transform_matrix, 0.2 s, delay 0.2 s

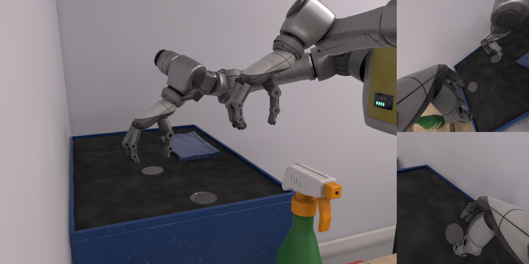R 745 -177 41, 1 1 -100, 100 0 1, 63, tips 12 11 134, 25 90 135, 7 91 135, -11 91 131. L 560 23 162, 0 0 -100, -100 0 0, 62, tips 12 -12 134, 24 -91 136, 7 -90 136, -11 -91 132. Camera 912 672 330, -32 -91 -26, -94 33 -2
right matrix: -0.001 1.000 0.014 0.745 1.000 0.001 0.013 -0.177 0.013 0.014 -1.000 0.041; gripper: 0.063; thumb: 0.012 0.011 0.134; index: 0.025 0.090 0.135; middle: 0.007 0.091 0.135; ring: -0.011 0.091 0.131
left matrix: -0.003 -1.000 -0.001 0.560 -1.000 0.003 0.002 0.023 -0.002 0.001 -1.000 0.162; gripper: 0.062; thumb: 0.012 -0.012 0.134; index: 0.024 -0.091 0.136; middle: 0.007 -0.090 0.136; ring: -0.011 -0.091 0.132

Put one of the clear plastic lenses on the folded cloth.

right matrix: -0.001 1.000 0.013 0.746 1.000 0.001 0.013 -0.176 0.013 0.013 -1.000 0.013; gripper: 0.052; thumb: 0.013 0.017 0.134; index: 0.025 0.084 0.135; middle: 0.007 0.085 0.135; ring: -0.011 0.085 0.131
left matrix: -0.003 -1.000 -0.001 0.560 -1.000 0.003 0.001 0.023 -0.001 0.001 -1.000 0.162; gripper: 0.063; ring: -0.012 -0.091 0.132
